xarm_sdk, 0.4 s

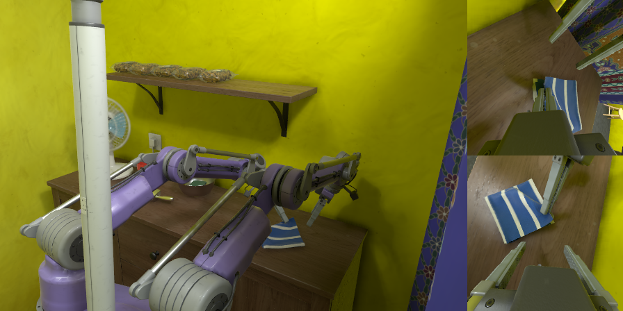R 695 -157 865, -6 37 -93, 99 17 0, 80. L 675 -60 834, -12 -65 -75, -60 -56 57, 3. Camera -427 -512 1508, 80 50 -34, 53 -85 2
right.set_servo_cartesian([695.0, -157.1, 865.2, 180.0, -22.0, 99.8])
right.set_gripper_position(850)
left.set_servo_cartesian([674.8, -59.6, 833.8, 142.6, -19.0, -33.2])
left.set_gripper_position(27)

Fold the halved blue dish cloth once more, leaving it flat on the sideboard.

right.set_servo_cartesian([694.9, -157.0, 865.4, 180.0, -22.0, 99.8])
left.set_servo_cartesian([676.0, -58.8, 827.4, 144.1, -19.0, -33.6])
left.set_gripper_position(39)
